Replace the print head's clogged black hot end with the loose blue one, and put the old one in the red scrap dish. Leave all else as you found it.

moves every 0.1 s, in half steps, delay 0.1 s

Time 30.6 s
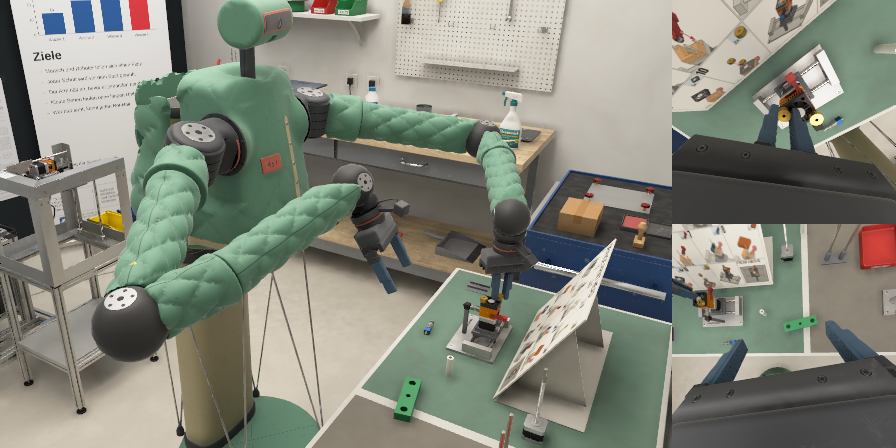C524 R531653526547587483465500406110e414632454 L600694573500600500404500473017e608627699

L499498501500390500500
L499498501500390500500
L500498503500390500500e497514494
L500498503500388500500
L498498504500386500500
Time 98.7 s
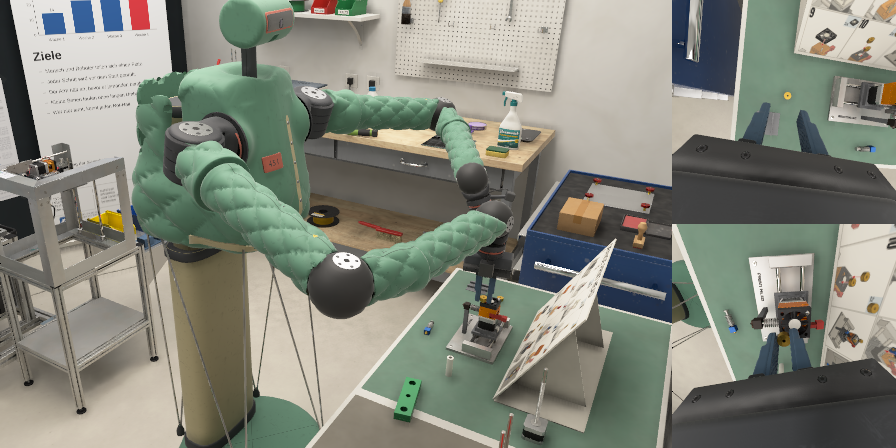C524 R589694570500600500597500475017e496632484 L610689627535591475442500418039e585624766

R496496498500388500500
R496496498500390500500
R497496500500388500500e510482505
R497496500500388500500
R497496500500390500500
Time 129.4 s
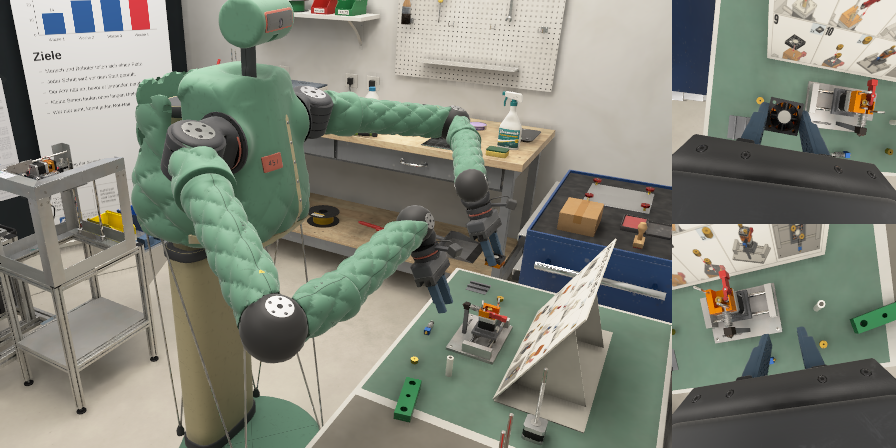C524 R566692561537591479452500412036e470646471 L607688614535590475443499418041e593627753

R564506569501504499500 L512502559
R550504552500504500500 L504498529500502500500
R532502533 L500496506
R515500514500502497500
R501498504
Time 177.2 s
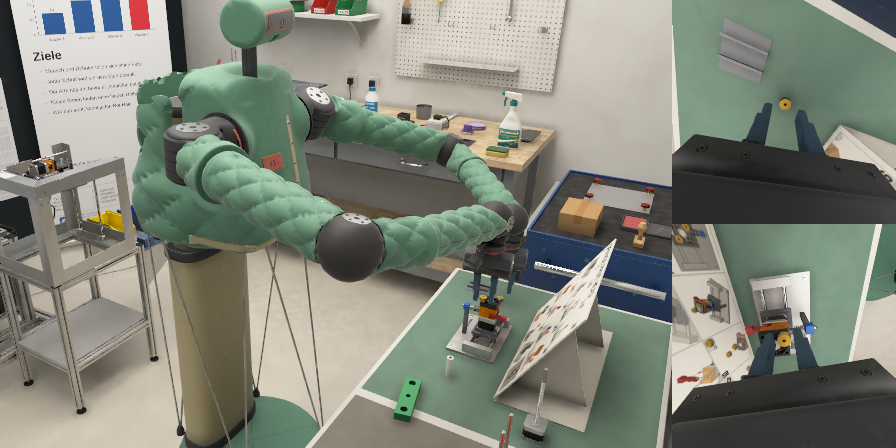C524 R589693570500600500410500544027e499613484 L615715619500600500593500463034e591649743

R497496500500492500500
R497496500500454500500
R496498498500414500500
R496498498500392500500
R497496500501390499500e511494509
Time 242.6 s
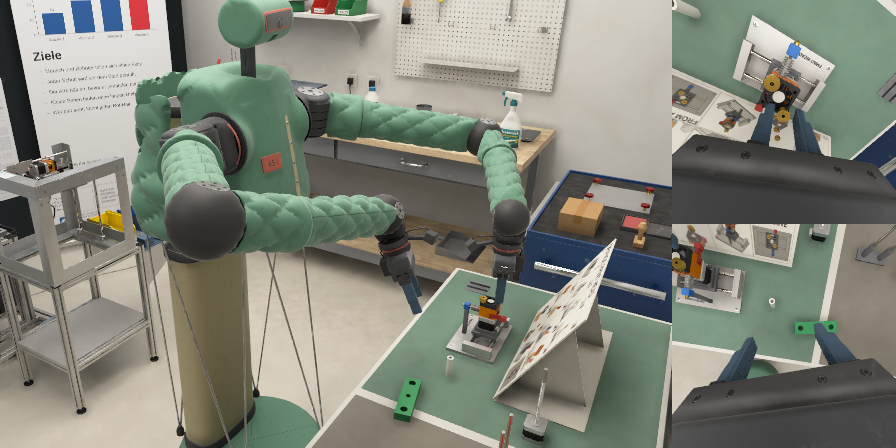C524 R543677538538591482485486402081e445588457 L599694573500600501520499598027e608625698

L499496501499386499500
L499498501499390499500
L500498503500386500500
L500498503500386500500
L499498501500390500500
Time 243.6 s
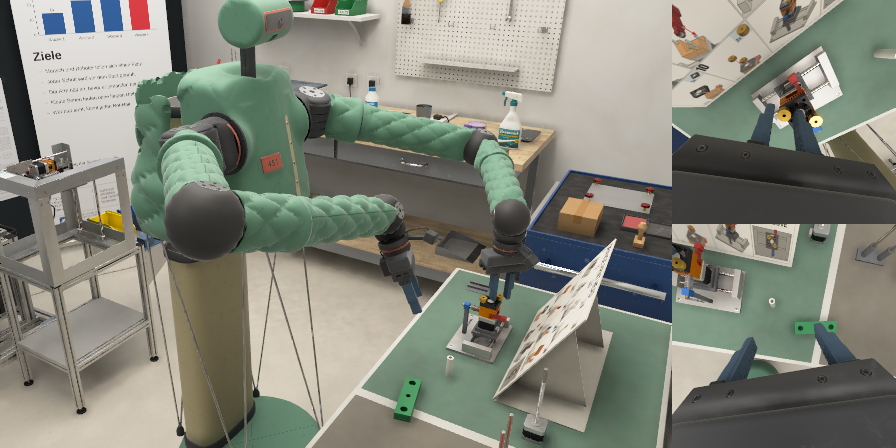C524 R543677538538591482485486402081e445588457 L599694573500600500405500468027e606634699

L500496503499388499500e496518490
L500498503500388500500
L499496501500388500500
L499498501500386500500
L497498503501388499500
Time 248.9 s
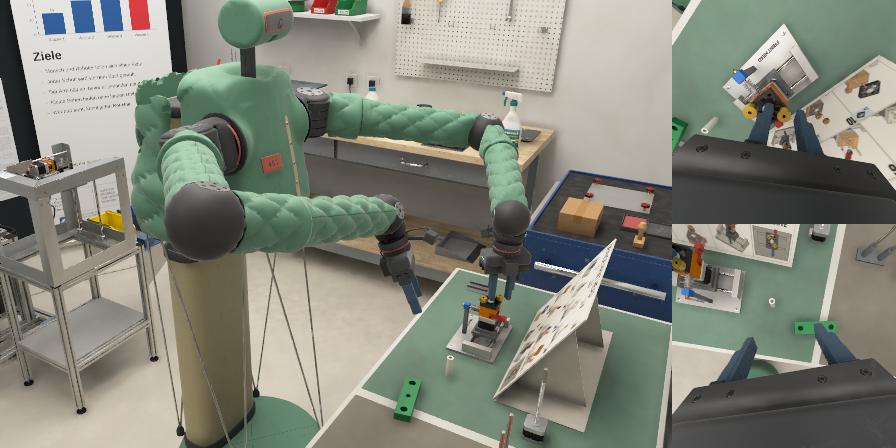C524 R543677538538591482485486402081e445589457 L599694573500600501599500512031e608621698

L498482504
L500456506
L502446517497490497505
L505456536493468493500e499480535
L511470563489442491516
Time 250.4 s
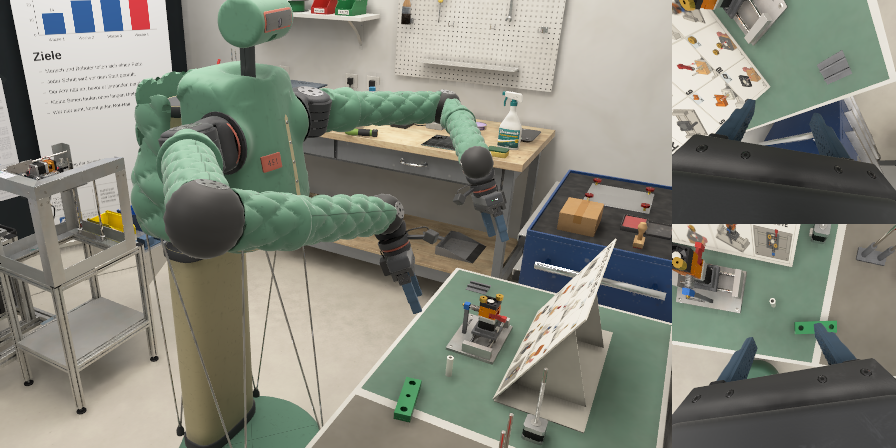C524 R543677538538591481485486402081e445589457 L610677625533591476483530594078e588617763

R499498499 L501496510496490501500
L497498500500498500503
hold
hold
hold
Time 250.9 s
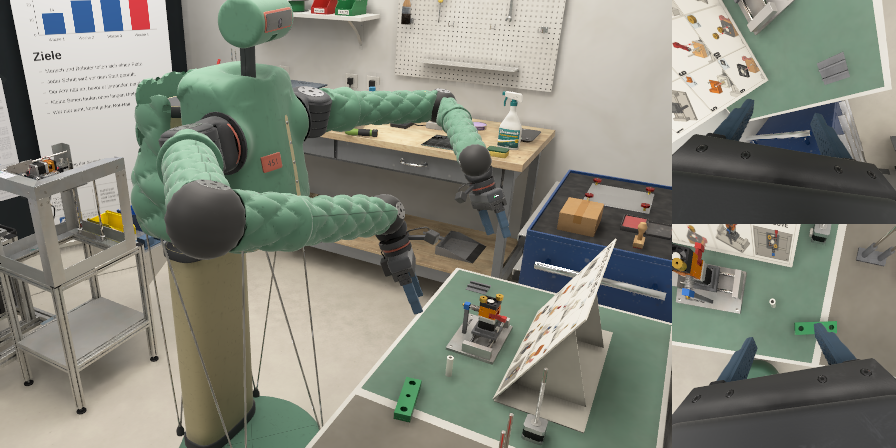C524 R544677538538591481485486402081e445589457 L611676628534591475476534591081e585617767

hold
hold
L497496500
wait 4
L495496497
hold
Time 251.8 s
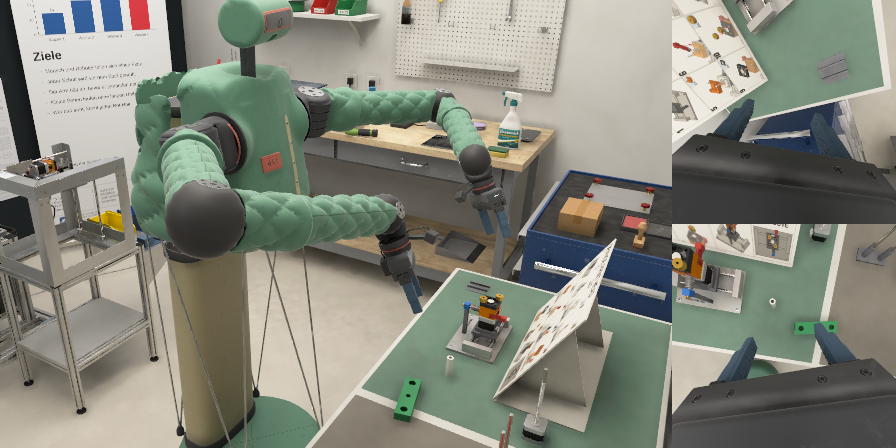C524 R543677538538591481485486402081e445589457 L611676628534591475476534591081e585617767

hold
hold
hold
hold
hold
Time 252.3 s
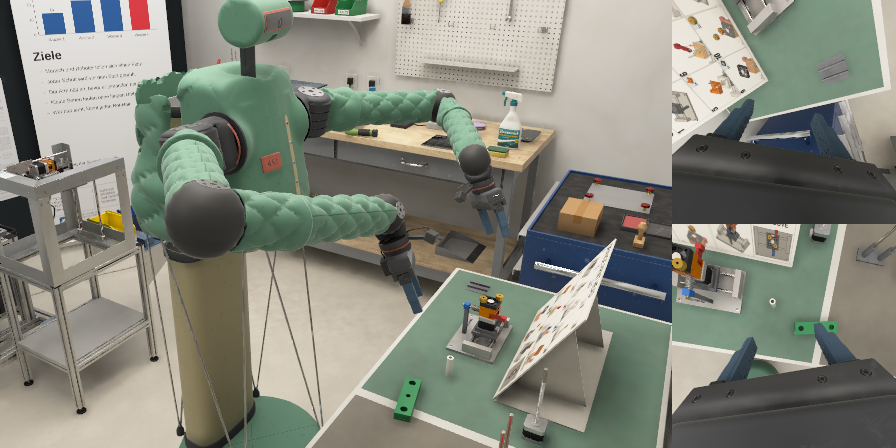C524 R543677538538591481485486402081e445589457 L611676628534591475476534591081e585617767

hold
hold
hold
hold
hold
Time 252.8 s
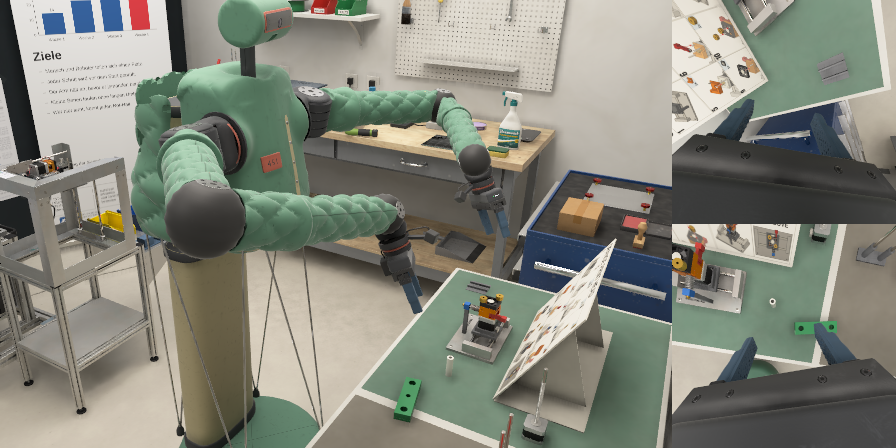C524 R543677538538591481485486402081e445589457 L611676628534591475476534591081e585617767

done
